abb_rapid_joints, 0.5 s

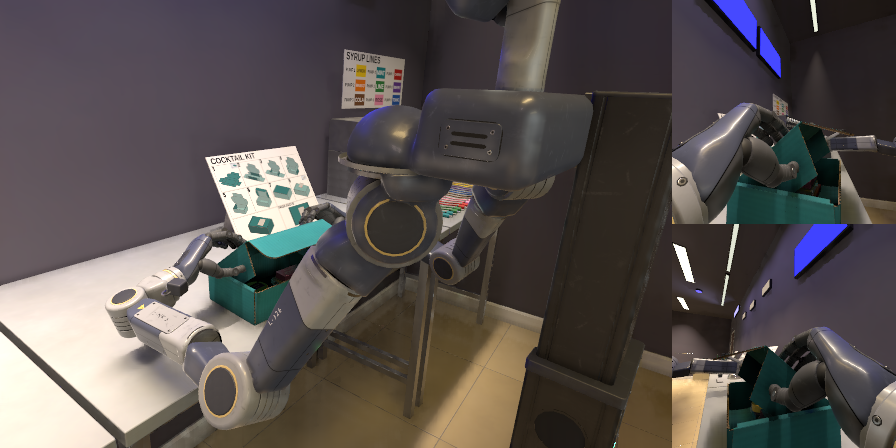R joints 30 37 -24 53 118 -94 -61, 519 -121 1018, -18 94 -30, 47 35 81, 37, tips 16 21 124, 21 74 125, 4 72 125, -13 68 122, -28 70 109. L joints 39 38 -43 56 -50 87 115, 516 113 1019, -16 -94 -30, -47 34 -82, 39, tips 15 -20 124, 22 -74 125, 4 -74 125, -12 -74 122, -27 -76 109. Torso joints 611. Base. Camera -174 609 1368, 62 -72 -31, -75 -66 4
T_ROB_R: MoveAbsJ [30.3,36.8,-24.1,52.6,118.3,-94.0,-61.1], vmax, fine, tool0;
T_ROB_R: g_MoveTo 36.9;
T_ROB_R: Set_thumb [15.7,21.0,123.7];
T_ROB_R: Set_index [21.2,73.9,125.2];
T_ROB_R: Set_middle [4.1,71.8,125.1];
T_ROB_R: Set_ring [-12.6,68.1,121.8];
T_ROB_R: Set_little [-27.7,69.8,109.2];
T_ROB_L: MoveAbsJ [39.0,38.1,-43.1,55.6,-50.0,86.9,115.4], vmax, fine, tool0;
T_ROB_L: g_MoveTo 39.1;
T_ROB_L: Set_thumb [14.7,-19.8,124.0];
T_ROB_L: Set_index [21.7,-74.3,125.4];
T_ROB_L: Set_middle [4.2,-73.6,125.0];
T_ROB_L: Set_ring [-12.3,-74.4,121.6];
T_ROB_L: Set_little [-27.0,-76.4,108.9];
Set_torso [610.6];
Set_base [0.0,0.0,0.0];

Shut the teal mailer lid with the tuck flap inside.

T_ROB_R: MoveAbsJ [30.1,36.5,-23.9,52.1,118.2,-94.8,-63.8], vmax, fine, tool0;
T_ROB_R: g_MoveTo 36.2;
T_ROB_R: Set_thumb [15.3,21.0,123.8];
T_ROB_R: Set_index [21.1,72.6,125.0];
T_ROB_R: Set_middle [4.0,71.4,125.0];
T_ROB_R: Set_ring [-12.6,67.9,121.7];
T_ROB_R: Set_little [-27.6,69.6,109.2];
T_ROB_L: MoveAbsJ [38.7,38.0,-42.9,54.9,-50.0,87.8,112.8], vmax, fine, tool0;
T_ROB_L: g_MoveTo 36.2;
T_ROB_L: Set_thumb [14.7,-21.9,125.0];
T_ROB_L: Set_index [20.5,-72.4,125.5];
T_ROB_L: Set_middle [4.1,-73.5,125.0];
T_ROB_L: Set_ring [-12.4,-75.0,121.6];
T_ROB_L: Set_little [-27.1,-76.2,108.9];
Set_base [0.1,-0.1,0.0];
